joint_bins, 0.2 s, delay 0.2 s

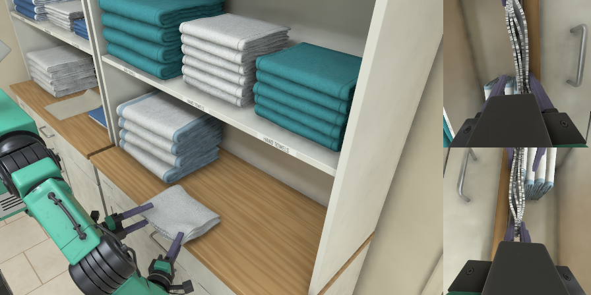R joints 4 73 -70 78 -128 -68 99, 368 -269 21, 86 52 1, -1 -1 100, 9. L joints 1 1 -76 61 -100 -69 31, 363 -120 24, 99 -16 -1, -1 0 -100, 48. Torso joints 789. Camera -37 -865 810, 58 60 -55, 72 -69 0

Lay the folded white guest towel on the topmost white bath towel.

128 128 128 128 128 128 128 14 128 128 128 129 128 128 128 153 128
